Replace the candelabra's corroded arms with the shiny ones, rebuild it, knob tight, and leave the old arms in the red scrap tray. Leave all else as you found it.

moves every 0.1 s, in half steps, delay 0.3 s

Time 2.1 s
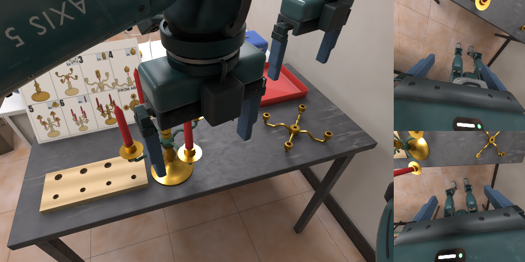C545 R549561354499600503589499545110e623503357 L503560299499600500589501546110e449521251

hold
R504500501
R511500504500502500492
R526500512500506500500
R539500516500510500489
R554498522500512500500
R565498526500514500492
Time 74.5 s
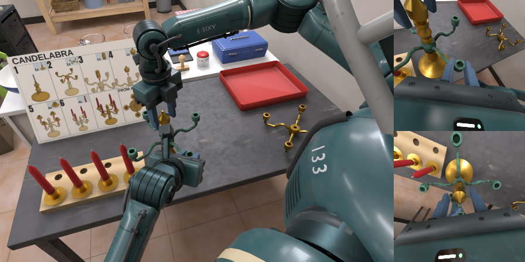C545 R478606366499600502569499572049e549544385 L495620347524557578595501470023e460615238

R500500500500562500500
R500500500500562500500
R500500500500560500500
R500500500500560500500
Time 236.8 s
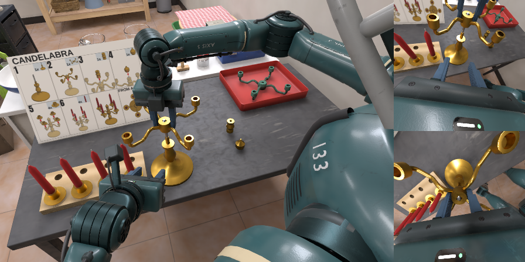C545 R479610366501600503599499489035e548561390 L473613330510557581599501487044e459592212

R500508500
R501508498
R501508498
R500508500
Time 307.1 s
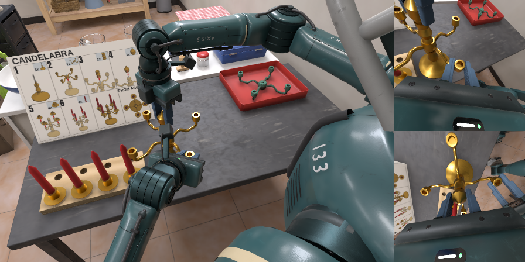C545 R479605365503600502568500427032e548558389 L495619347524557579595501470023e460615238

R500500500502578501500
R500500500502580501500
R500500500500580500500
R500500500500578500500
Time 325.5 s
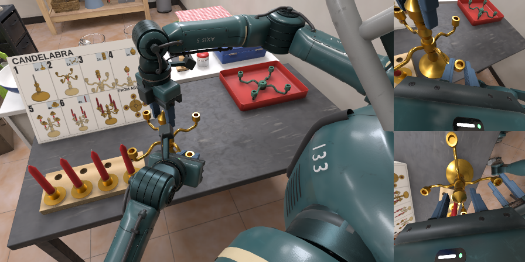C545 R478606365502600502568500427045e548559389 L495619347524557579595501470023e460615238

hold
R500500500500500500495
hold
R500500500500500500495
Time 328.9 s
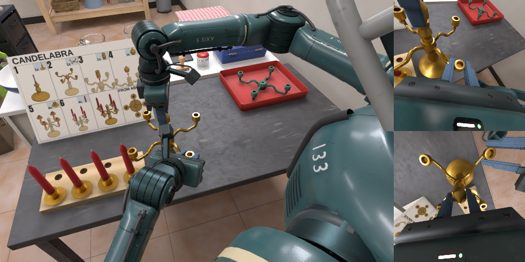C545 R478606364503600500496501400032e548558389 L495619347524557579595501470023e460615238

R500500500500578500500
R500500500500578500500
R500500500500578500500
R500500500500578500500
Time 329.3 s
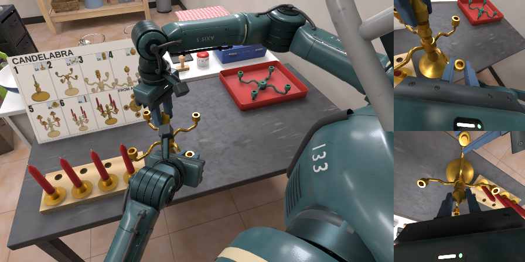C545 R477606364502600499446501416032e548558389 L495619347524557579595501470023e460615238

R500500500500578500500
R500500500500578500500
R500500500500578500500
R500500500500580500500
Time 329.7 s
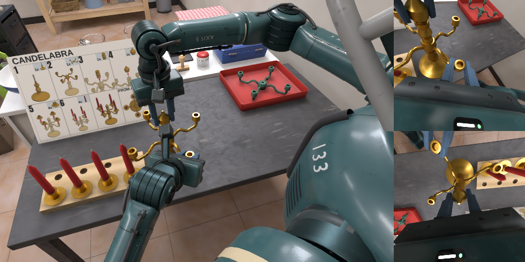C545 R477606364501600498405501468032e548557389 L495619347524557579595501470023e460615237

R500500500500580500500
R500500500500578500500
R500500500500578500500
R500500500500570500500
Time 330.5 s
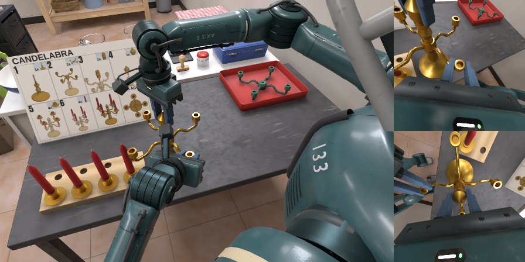C545 R476606365498600498429500571032e549555389 L495619347524557579595501470023e460615238

hold
hold
hold
hold
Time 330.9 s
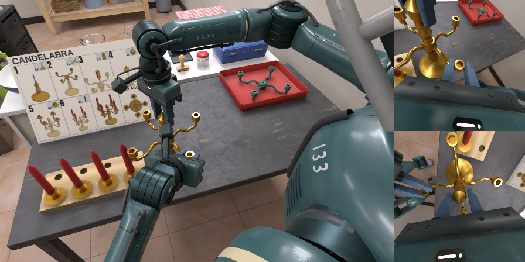C545 R476606365498600498431500573042e549555389 L495619347524557579595501470023e460615238

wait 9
R500500500500492500500
R500500500500470500500
R500500500500448500500
R500500500500440500500
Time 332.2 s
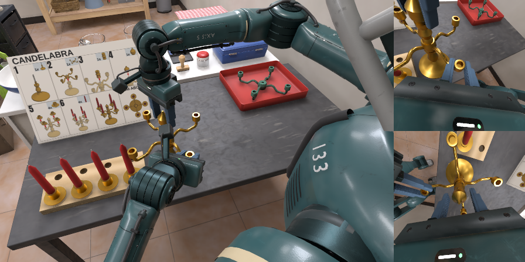C545 R476606365498600498431500572049e549555389 L495619347524557579595501470023e460615238

R500500500500440500500
R498500499500440500500
R500500497500446500500
R501500498500470500500
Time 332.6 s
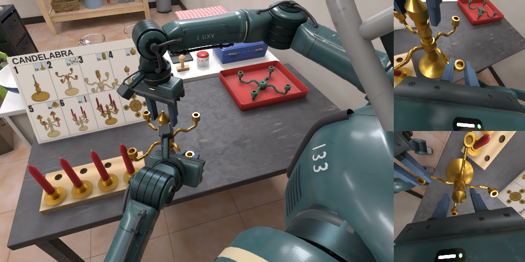C545 R476606365499600498409500541049e549556389 L495619347524557579595501470023e460615238

hold
hold
hold
R500500503
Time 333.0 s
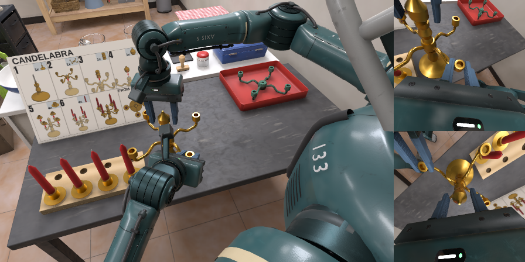C545 R477606364500600497401500512049e548556389 L495619347524557579595501470023e460615238

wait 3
R500500500500500500460
R500500500500500500460
R500500500500500500460
R500500500500500500463
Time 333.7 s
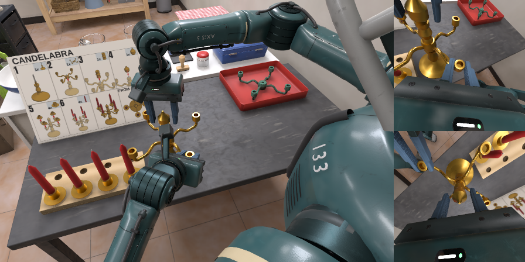C545 R477606365500600497401500512049e549556389 L495619347524557579595501470023e460615238

hold
hold
hold
hold
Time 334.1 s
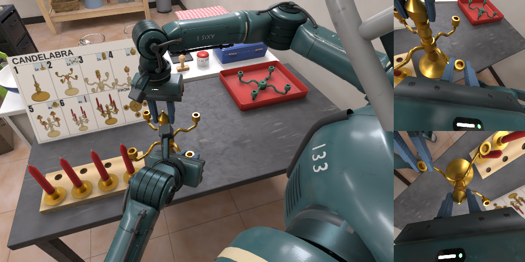C545 R477606365500600497401500512031e549556389 L495619347524557579595501470023e460615238

hold
hold
hold
hold
hold
R500500500
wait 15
R500500500500502500500
R500500500500510500500
R500500500500518500500
R500500500500522500500
R500500500500518500500
R500500500500512500500
R500500500500510500500
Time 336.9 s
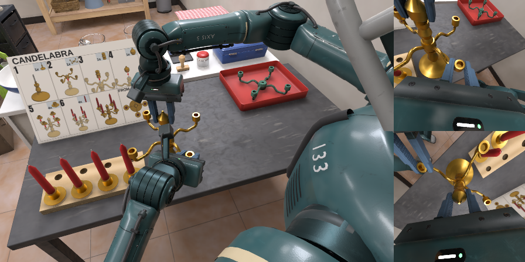C545 R477606365499600497401500517031e548556389 L495619347524557579595501470023e460615237

R500500500500510500500
R500500500500510500500
R500500500500510500500
R500500500500510500500
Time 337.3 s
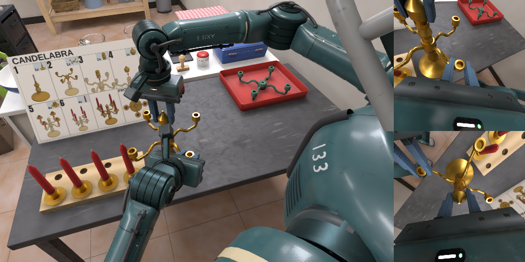C545 R476606365499600497403500525031e549556389 L495619347524557579595501470023e460615237

R500500500500510500500
R500500500500498500500
hold
hold
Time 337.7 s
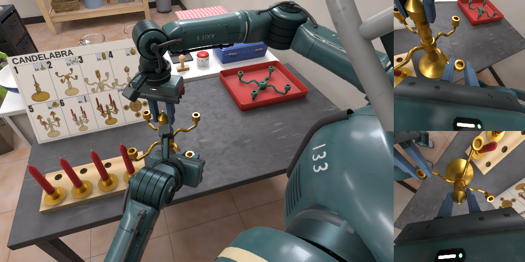C545 R476606365499600497405500530031e549556389 L495619347524557579595501470023e460615237

hold
hold
R500500500500498500518
hold
hold
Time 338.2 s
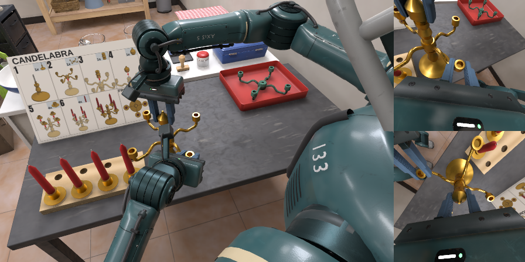C545 R476606365499600497405500530031e549556389 L495619347524557579595501470023e460615238

R500500500500498500500
hold
hold
hold
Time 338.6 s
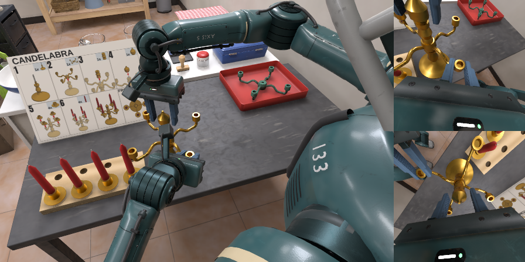C545 R476606365499600497404500530049e549556389 L495619347524557579595501470023e460615237

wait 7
R500496500 L500500500500500500521
R500490500
R500478500
R500468500
R500460500
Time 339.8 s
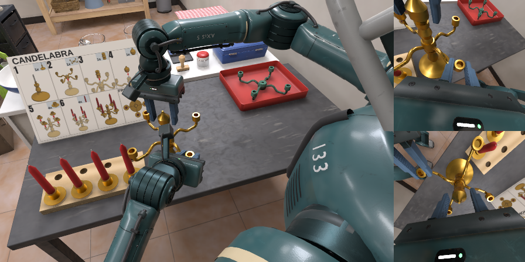C545 R476605365499600497404500529049e549556389 L495619347524557579595501470030e460615238

R500456500
R500454500
R502454501
R506456505 L499500494
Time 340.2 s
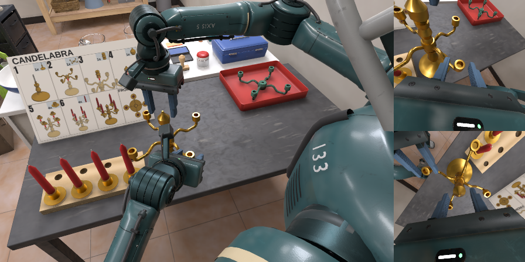C545 R477598365499600498404500529049e549553388 L495619347524557579595501470044e460615237

R514458508500502500505 L497500488
R528466519500510500500 L493498480
R543474530500516500500 L490498470500500500505
R550480533500516500500 L486500462
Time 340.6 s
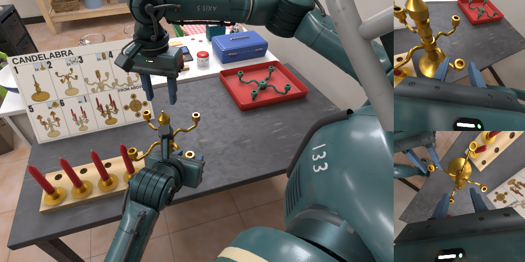C545 R478588366499600497404500529050e549548387 L495620347524557579595501470044e460614237

R552486534500516500500 L481504458500500500497
R551488536500516500500 L467510460500496500500
R551490536498516499505e551488526 L455514466500490500500
R551490536498518499500 L445518473500488500500
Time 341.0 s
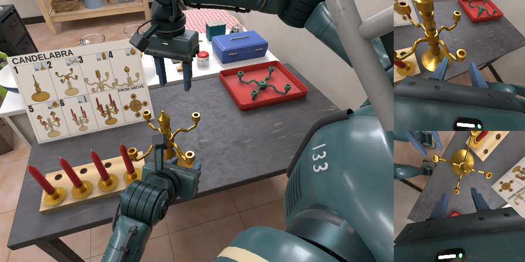C545 R487582372498600498408499539054e557545392 L492619339524557579596501470049e459610228

R551490536500518500504 L440522477500488500500
R551490536501516498500e555482517 L439524481500486500500
R551488536501516498500 L439524481500486500500
R551486536500516500500e555486514 L438524483500486500500
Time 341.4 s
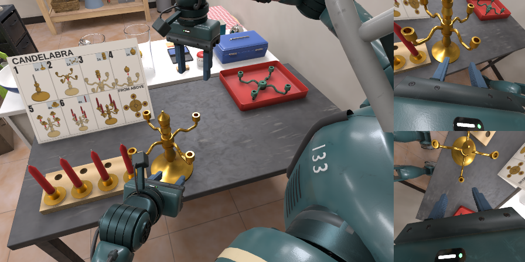C545 R498580380498600498414499551059e568543399 L482623332518557580597501477046e460601216

R552488534498516499503 L437526487500486500500
R551490536498516499500 L436528494500486500500
R551490536500516500504e554494508 L437530500499484502500
R552488534500516500500 L441530505500482500500
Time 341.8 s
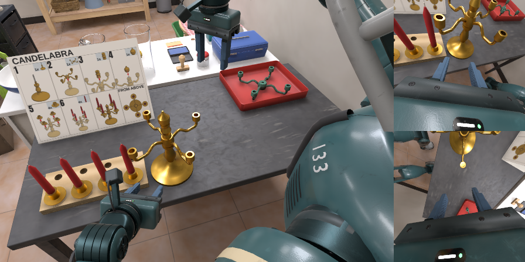C545 R508578387498600498420499560058e581540403 L470627329511557581599501486046e461593209

R553488535500516500500 L443530509500480500500
R551488536501516498500e551488499 L443530512500480500500
R549490535501516498503 L445530516500480500500
R545490529500514500500 L444530518500480503500
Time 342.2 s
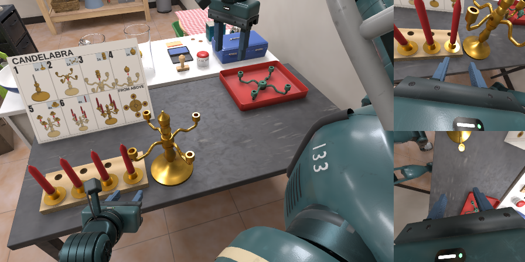C545 R519575395497600498428499570063e593539405 L456634328501557582600501498046e462594209

R538492526500512500500 L447530520499480502500
R526494519500508500500e524498498 L453526525500482500500
R516498512498504499500 L461520531500484500500
L471516531
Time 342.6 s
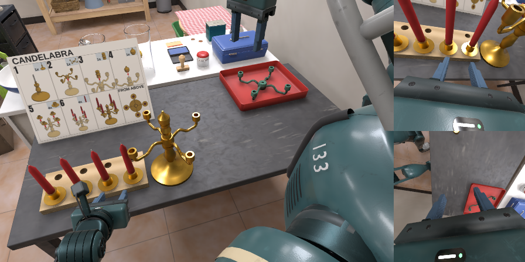C545 R531573404497600499438499578066e604539405 L442641332487557581599502515046e463603213

R502500501501502498500 L483512530
L488508529
L490504530
L491502531
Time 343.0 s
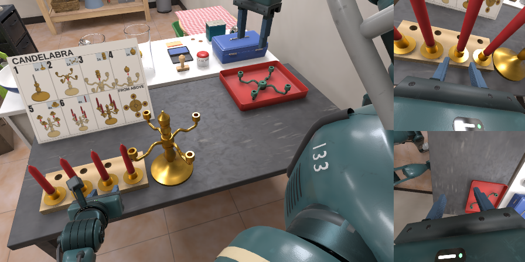C545 R534572406497600498440500580066e608539405 L435646339480557580597502524046e464611221

L493504530
L494504528
L495504524
L497502518
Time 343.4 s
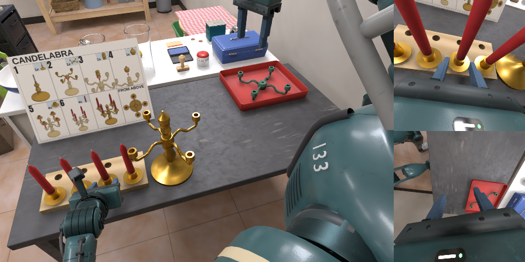C545 R534572406498600499441500581066e607538405 L432647345480557580597501523046e463615228

L497502510
hold
hold
hold
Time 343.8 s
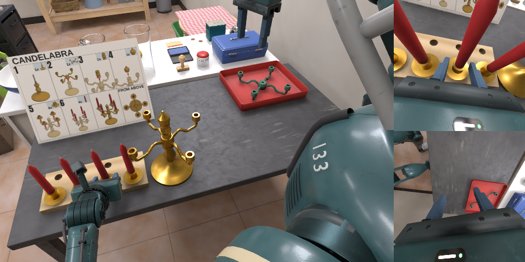C545 R534572406498600499441500581066e607538405 L431648350480557579597502523046e463617234

L500502500500500500495
L500506500500500500460
L500506500500500500460
L500502500500500500467
hold
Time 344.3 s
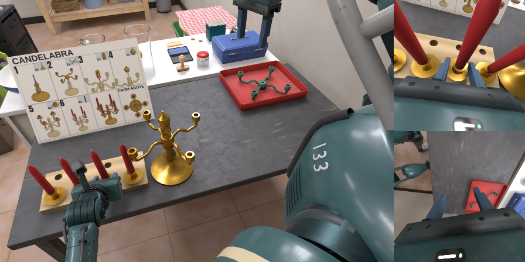C545 R534572406498600499441500581066e607538405 L431648350480557580597502523038e463617234

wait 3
L500498500
L500494500
L500492500
L500488500
L500488500
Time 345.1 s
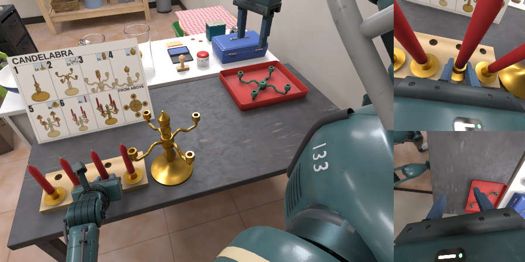C545 R534572406498600499441500581066e607538405 L431649350480557579597501523027e463617234

L500486500
L500486500
L500488500
L500490500
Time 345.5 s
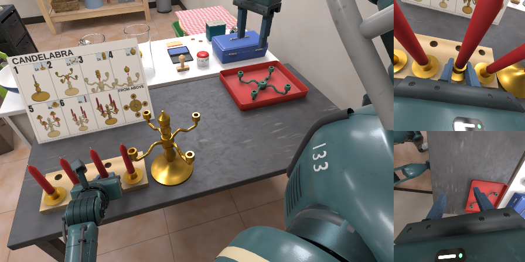C545 R534572406498600499441500581066e607538405 L431647350480557579597502523027e462616234

L500490500
L500492500
L500494500
hold
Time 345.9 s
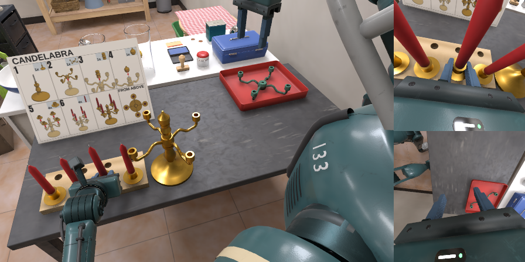C545 R534572406498600499441500581066e607538405 L431644350480557579597502524027e462616234

hold
L501494498
L501488498
L500476500
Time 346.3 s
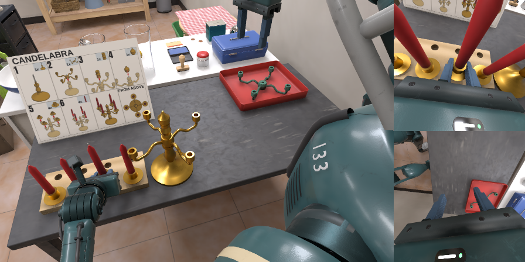C545 R534572406498600499441500581066e607538405 L431643350480557579597502524027e462615234

L500468500
L500460497
L502454494
L503448490
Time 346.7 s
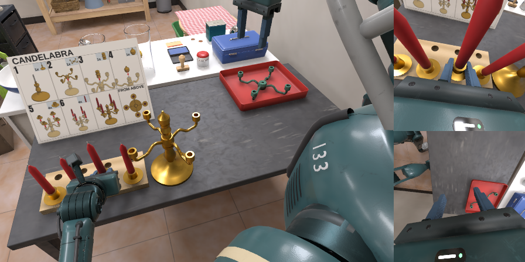C545 R534572406498600499441500581066e607538405 L431640350480557579597502523027e461615234

L505444484
L507442475502502501500
L509442472502504501500
L516442472501504498500
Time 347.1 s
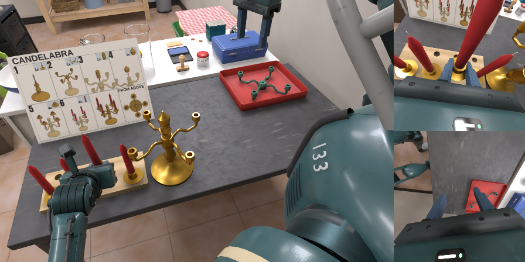C545 R534572406498600499441500581066e607538405 L432631349480557579597502524027e459611233

L522442474501504498500
L533450477500504500500
L543456483500504500500
L552464487500504500500
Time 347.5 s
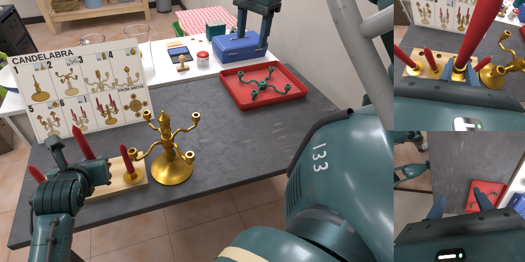C545 R534572406498600499441500581066e607538405 L434618343481557580598501522027e457605227

L557470491500504500500
L559474495500506500500
L560474497500506500500
L563476500500504500500
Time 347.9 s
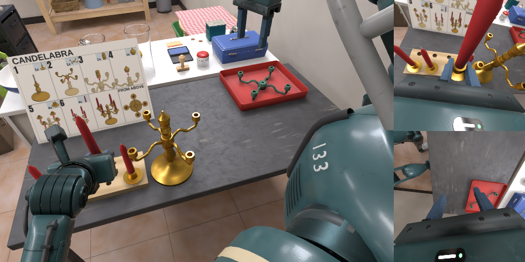C545 R534572406498600499441500581066e607538405 L441609339483557581598501519027e456600223

L564478506500504500500
L563482510500502500500
L562486514500498500500
L561490519500496500500
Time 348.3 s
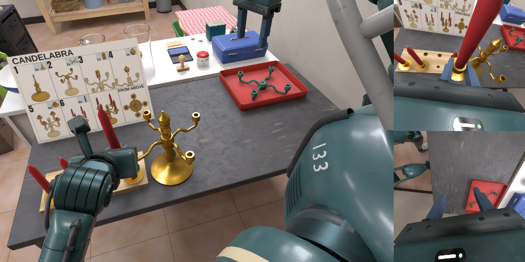C545 R534572406498600499441500581066e607538405 L456602338486557581599502516027e455600225

L559492522500494500500
L558496526500494500500
L558498529501494498500
L557498531501494498500
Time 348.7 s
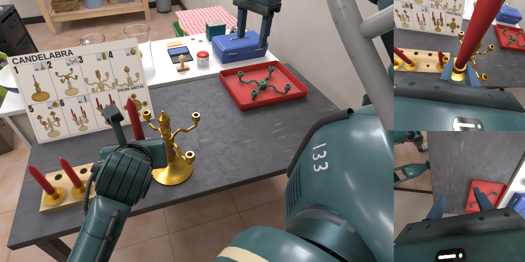C545 R534572406498600499441500581066e607538405 L469600340486557581599502516027e454605236

L555498529500494500500
L556498532500494500500
L552498537500494500500
L546498542500492500500
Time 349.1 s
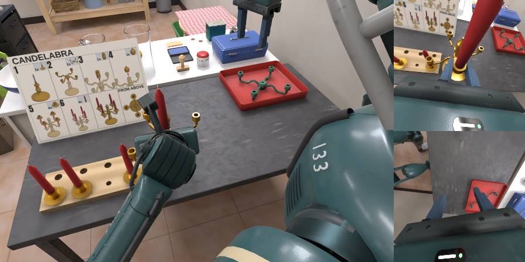C545 R534572406498600499441500581066e607538405 L483599347482557580598501522027e455610254

L538500546500492500500
L528500549500490500500
L519500552500488500500
L510500553500490500500
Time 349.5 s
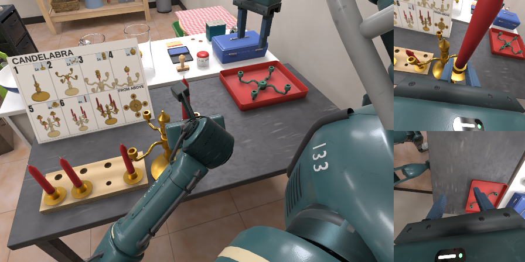C545 R534572406498600499441500581066e607538405 L494598356477557579596501527027e460612274

L506502555500490500500
L505502554502490501500
L503502550500490500500
L497506543501492498500
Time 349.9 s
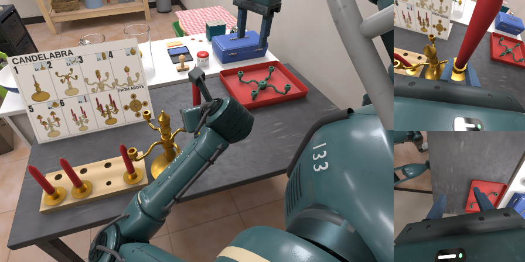C545 R534572406498600499441500581066e607538405 L498599367471557577594501535027e466611288

L493510535
L491512528e499496504
L490514523
L491516516
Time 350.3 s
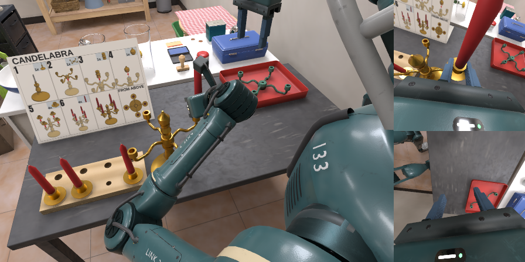C545 R534572406498600499441500581066e607538405 L499599377466557574591501541027e471610296

L496518509
L500516503
L500512500
L498508499
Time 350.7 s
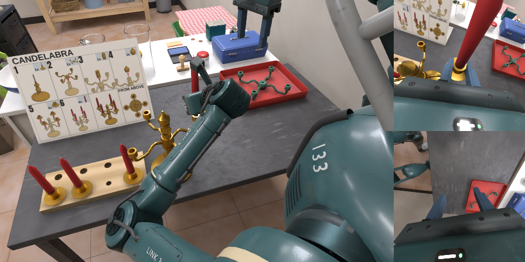C545 R534572406498600499441500581066e607539405 L497603384465557574591501542027e471610296

L500504500
L500502500
hold
hold
